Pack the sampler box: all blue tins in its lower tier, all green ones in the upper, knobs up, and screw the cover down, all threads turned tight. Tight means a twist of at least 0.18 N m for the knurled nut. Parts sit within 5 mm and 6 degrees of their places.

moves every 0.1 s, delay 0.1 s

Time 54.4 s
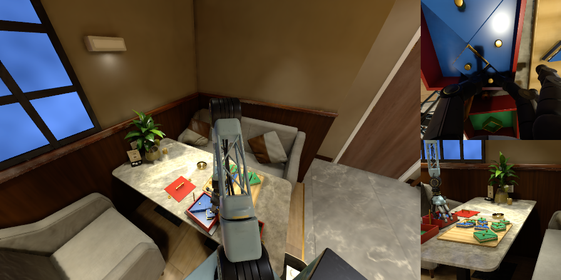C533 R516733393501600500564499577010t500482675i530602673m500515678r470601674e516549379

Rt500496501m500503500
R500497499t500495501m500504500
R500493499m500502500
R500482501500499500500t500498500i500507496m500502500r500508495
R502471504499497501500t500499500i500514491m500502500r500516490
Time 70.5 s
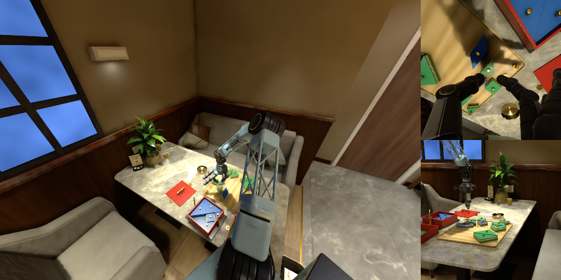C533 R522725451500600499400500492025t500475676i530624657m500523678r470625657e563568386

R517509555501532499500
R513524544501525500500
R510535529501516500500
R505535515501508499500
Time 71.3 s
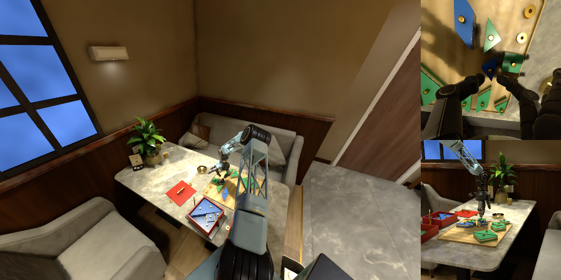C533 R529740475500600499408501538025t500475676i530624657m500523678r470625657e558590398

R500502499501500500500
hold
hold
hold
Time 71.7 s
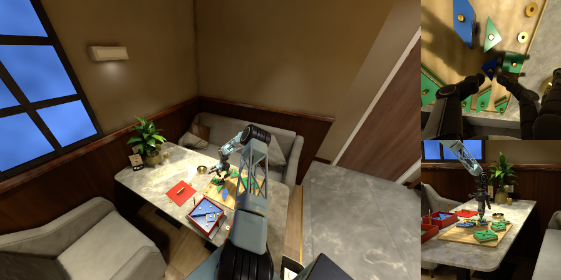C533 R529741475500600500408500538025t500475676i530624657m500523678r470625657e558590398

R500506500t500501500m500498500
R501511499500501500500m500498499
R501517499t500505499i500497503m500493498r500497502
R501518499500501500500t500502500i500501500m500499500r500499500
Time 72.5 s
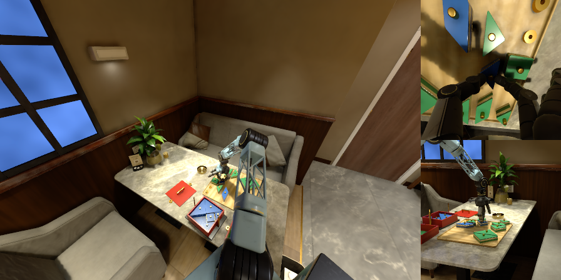C533 R530751475500600500408500539017t500478676i530624658m500518677r470624657e557597400

R501503499t500502500i500501499m500499501r500501500
R500503499t500504501m500497501
Rt500503501m500502501
Rt500504500
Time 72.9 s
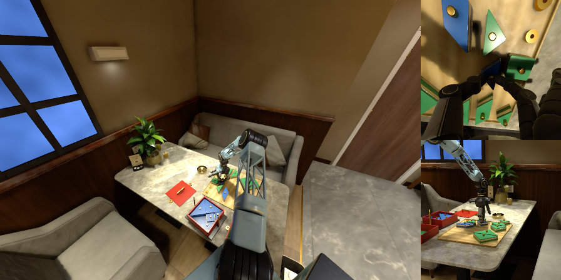C533 R530751475501600500408501539014t500480676i530624657m500517678r470624658e557597401

Rt500505500
Rt500505500
Rt500505500
R498503500t500505500
R499502500t500501500m500497499
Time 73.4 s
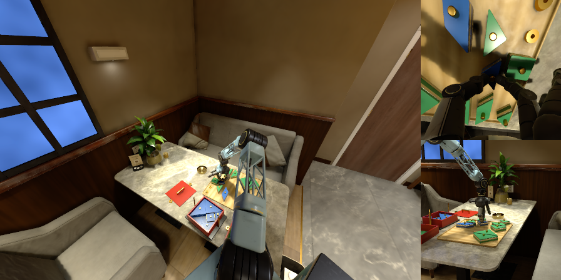C532 R530751475501600500408501539011t500485676i530625657m500519679r470623658e557597401

R499501499t500503498i500497503m500490496r500499500
R500500499t500507496i500493506m500485494r500495504
R500499499t500508496i500493506m500484494r500492506
R500495500i500492506m500486495r500493505
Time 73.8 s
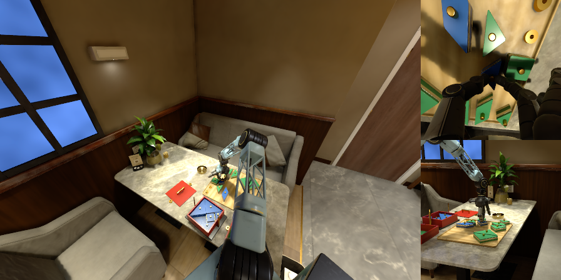C533 R530751474501600500408501539009t500486675i530621660m500517677r470617664e557597401

R500490500t500508497i500492506r500495503
R500480499i500492506r500499501
R499468496500499500500i500492505r500501499
R495455488500494500500i500492505e507463485
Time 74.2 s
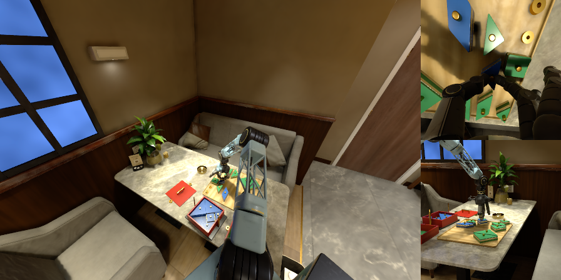C533 R530747474500600500408500539008t500486675i530613667m500517678r470606672e557594399

R490449476500489500500i500492505
R483456462500482500500i500492505r500503498
R477468451499477500500i500492504
R472479444499473500500
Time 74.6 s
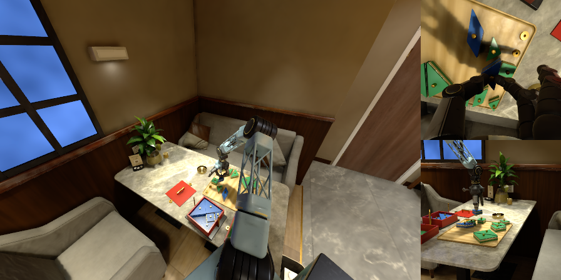C533 R525727463500600501402500521008t500486675i530602673m500517678r470603673e559576392

R472483441499472500500
R471484441499471500500i500496501e498470481
R470483442499471500500
R471485443498471500500
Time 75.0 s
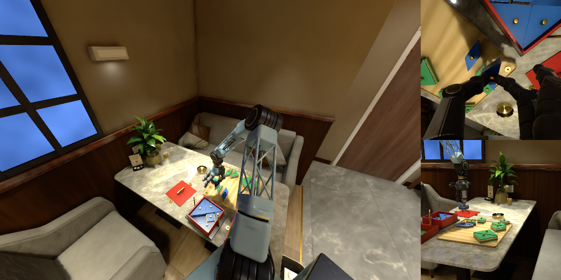C533 R515721442500600502401501486008t500486675i530596675m500517678r470604673e557560383

R470487443498472500500
R469491441499471500500
R469495440499471500500e485482489
R470500439499471500500
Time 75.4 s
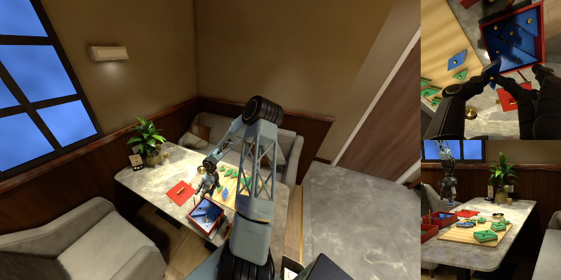C533 R502715414500600501418501443008t500486675i530594676m500517678r470604673e552549376

R472508441499472500500
R475522449499476500500
R479534461499481500500e463516520
R488537477499489501500e470523523
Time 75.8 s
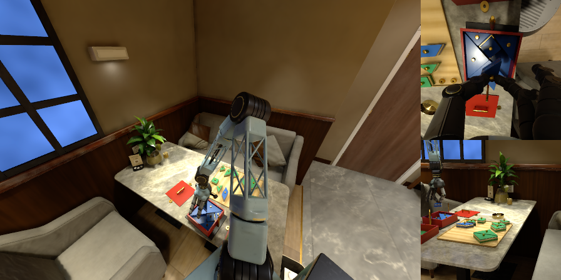C532 R491721392500600501445501417008t500486675i530594676m500517678r470604673e539545376

R496532490499495501500
R500520497
R500510499
R501503500
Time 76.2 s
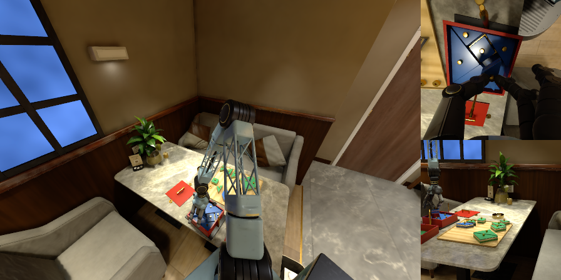C533 R490732388500600500451500413008t500486675i530594676m500517678r470604673e530554383

R501501500
hold
hold
hold
R501502501500499500500
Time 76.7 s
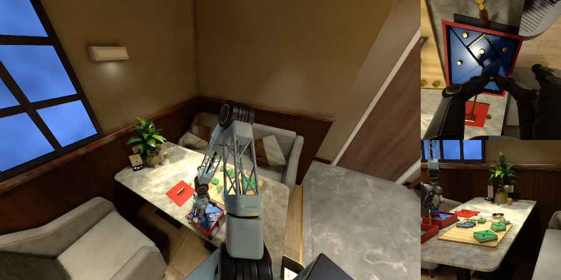C533 R490733388500600500451500413008t500486675i530594676m500517678r470604673e529555384

R502505501
R502509501500499500500
R501512500
R500513500
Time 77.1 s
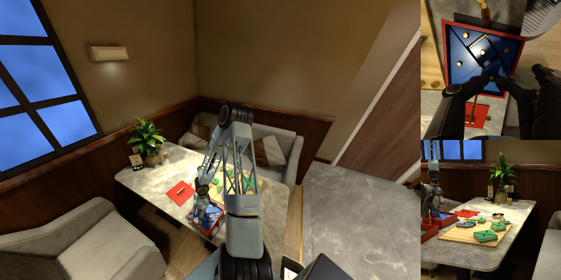C533 R490736388500600500452500412008t500486675i530594676m500517678r470605673e528556385

R500513500
R500514500
R501516500
R500516500
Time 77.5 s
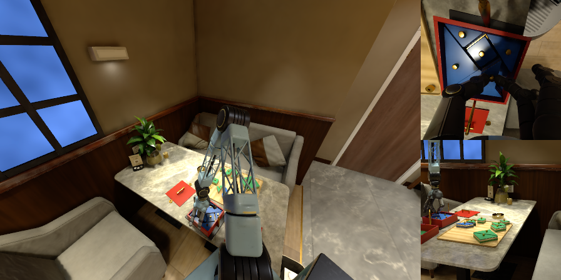C533 R490741388500600500452500412008t500486675i530594676m500517678r470605672e527562389

R500515500
R500512501
R502509502
R502505502
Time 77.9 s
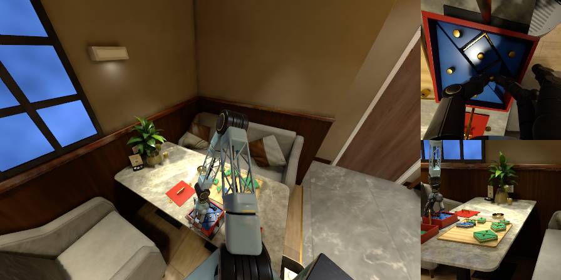C533 R490748388500600500452500412008t500486675i530594676m500517678r470605672e527568392

R501503501
hold
hold
Rt500504498m500493498r500502499
R500500500t500499500m500499500r500501500
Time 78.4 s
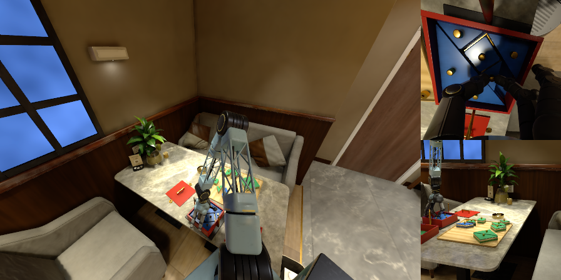C533 R491748389500600500452500412008t500486675i530594676m500517678r470605672e527569393

Rm500501500
R500500499t500499500
Rt500499500m500501500
R500499499t500498500i500502499r500502499
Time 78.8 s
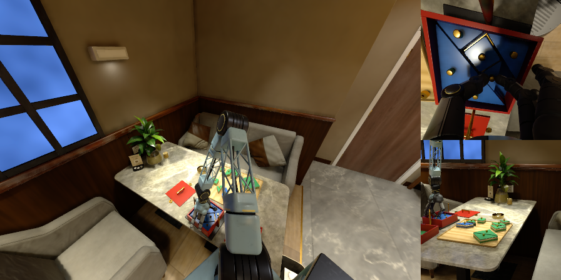C533 R491748389500600500452500412011t500484675i530594676m500519678r470605673e527569393

R500497500t500496500i500504498m500502500r500503498
R500493500t500497500
R501483501i500504498r500503498e500483490
R504473504t500497500i500513494m500501500r500510493e501473483
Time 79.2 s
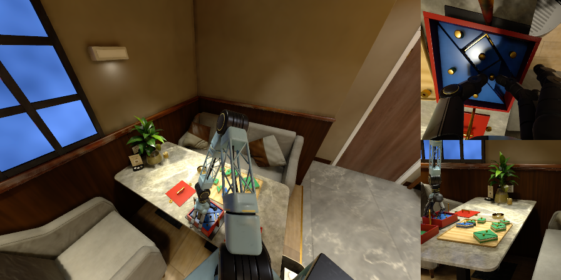C533 R491746388500600500452500412016t500481675i530597674m500521678r470607671e527568392

R510465511t500494500i500520488m500503500r500513490e510466478
R517461519500501500500i500519488r500512490e526467476
R525467529i500514490m500501500r500509492e534475479
R534477538i500509493r500509492e531485485
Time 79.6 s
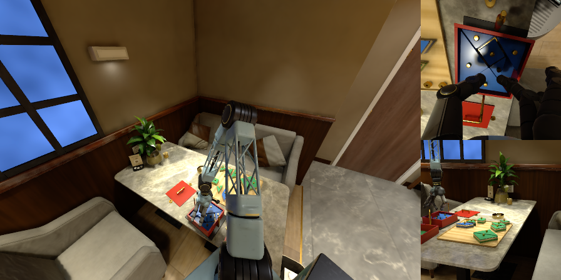C533 R495734393500600501452500412023t500477676i530615665m500523678r470616664e532555384

R537487545499501500500i500505496e530495492
R539492547500502500500r500508493e539504497
R540494547500502500500i500501499r500505496e546512499
R541494547r500504496e547515499
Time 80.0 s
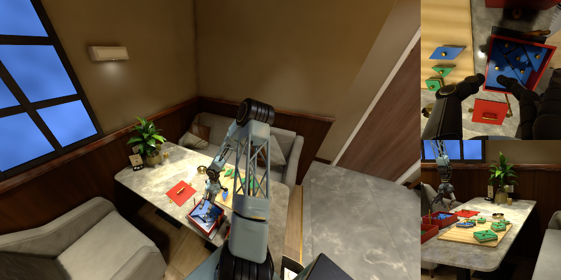C533 R511726412500600500450500414024t500475676i530624657m500523678r470623659e546552380

R540497547500502499500r500501499e542518500
R540500547i500503497
R536511542501502500500
R529524534
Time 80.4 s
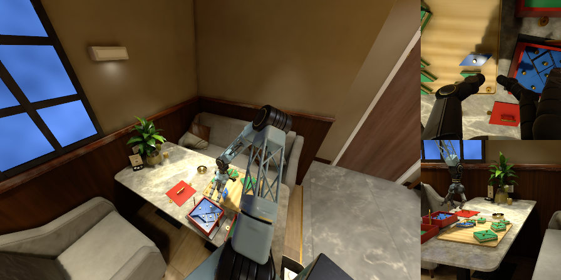C533 R527725432500600499448499415024t500475676i530622660m500523678r470625657e565560380

R519533523
R509533513
R503525505
R500515501
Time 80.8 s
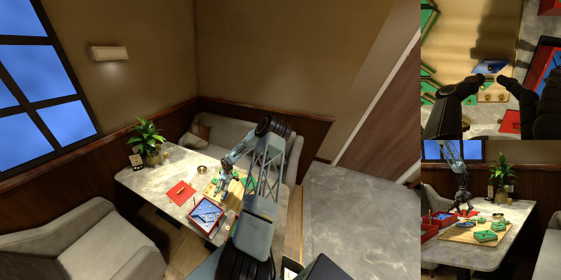C533 R534738441500600499447499415024t500475676i530622659m500523678r470625657e570572386

R499507500
R500503500
hold
hold
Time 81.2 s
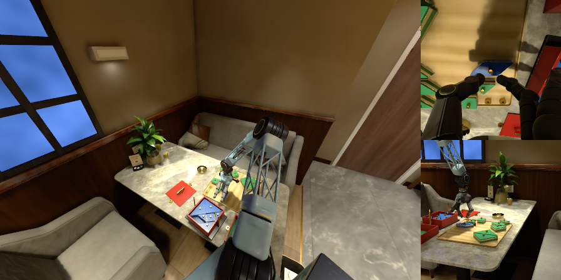C533 R534741441500600500447500415024t500475676i530622659m500523678r470625657e569575388

hold
R500506500t500502500i500503497m500498500
R500512500i500502498m500496499r500499501
R500517500t500501500m500499500r500500499
R500519500i500503497m500498500r500499500
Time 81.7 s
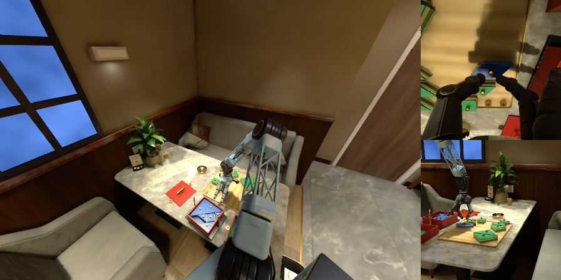C533 R534744441500600500447500415021t500476675i530621660m500520678r470624657e569577389

R501517500t500504499i500502499m500493498r500497502
R501513500t500502500i500504497m500498500r500501499
R500508500i500503497m500498500r500501500
R499505500t500503499i500499501m500495499r500498502
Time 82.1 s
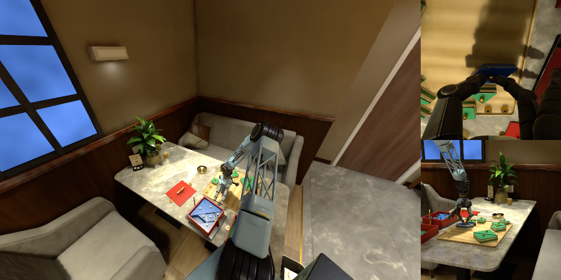C533 R535751441500600500447500415015t500478675i530624658m500517677r470623658e568582392

R499504500t500507498i500494505m500489496r500493506
Rt500500501i500503497m500502501r500501499
Rt500502501i500504496
Rt500499501i500504497m500498500r500503497
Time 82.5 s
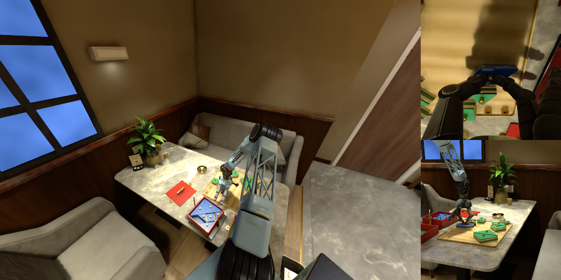C533 R534752441500600501447500415011t500481675i530621660m500516677r470622659e567583392

Rt500503499i500495504m500491497r500495504
R500502499t500506498i500493506m500486495r500493506
Ri500492506r500492506
Rt500507497i500492506m500487495r500492506
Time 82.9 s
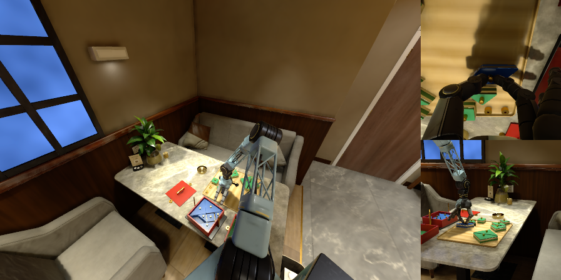C533 R535752441500600501447501415009t500482675i530619662m500514677r470619662e567583392

R501501500t500507498i500492506r500492506
Ri500492505r500492505
R500500500i500492505r500492505
R499499499i500492505r500492505
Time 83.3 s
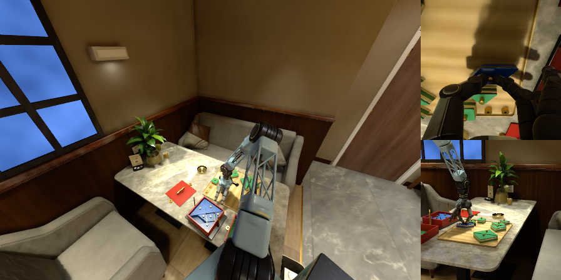C533 R535752441500600501447500415008t500482675i530609669m500514677r470609669e567583392

Ri500492505r500492505
R500497499i500492504r500492504
R500495500
R499490500r500495502
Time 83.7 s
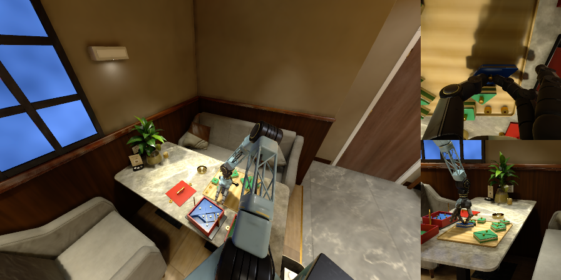C533 R535751441500600500447500415008t500482675i530599675m500514677r470599674e567582392

R498479501t500508497i500496501r500496502
R497466499500502500500e506477486
R492453492500508500500
R485446482500515500500
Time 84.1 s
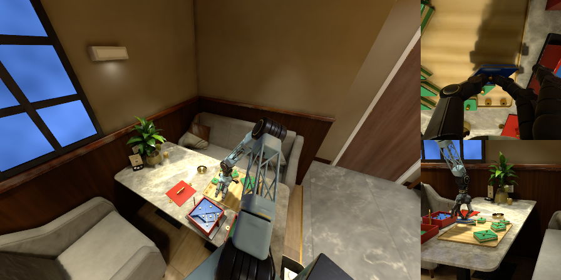C533 R534741441500600501445501416008t500482675i530594676m500514677r470595676e568576389

R472452471499525500500
R462463461499533500500
R457474457499538500500
R457478456499539500500
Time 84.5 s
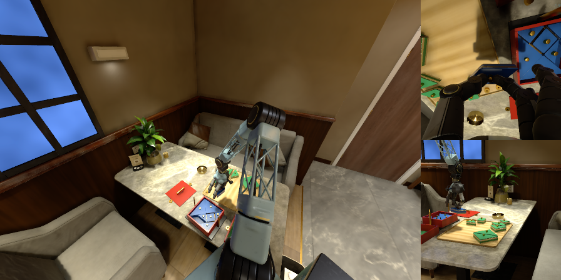C533 R521722428500600501418501443008t500482675i530594676m500514677r470594677e557556380

R458482455499538500500
R460484456499536500500
R461488458499534500500
R463492462499533500500
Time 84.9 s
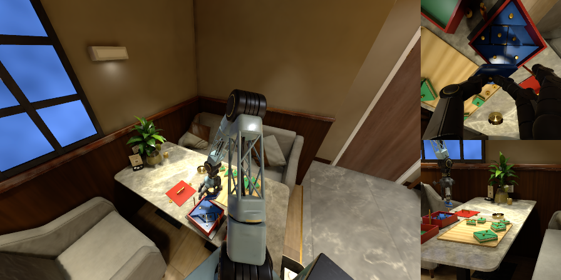C533 R504715410500600501400500494008t500482675i530594676m500514677r470594677e534541372

R466495464499532500500
R467497465499531500500
R467498465499530500500
R469500470500526500500
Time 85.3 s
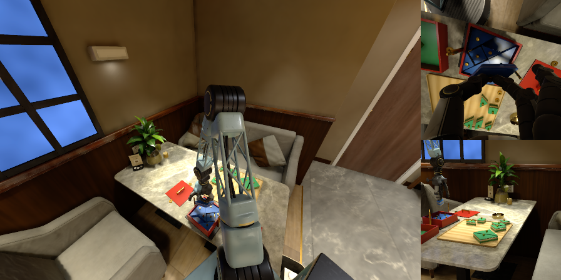C533 R492713396500600500406500534008t500482675i530594676m500514677r470594677e514535364

R475503476500521500500
R483514484499514500500
R491530491499507500500
R496539497
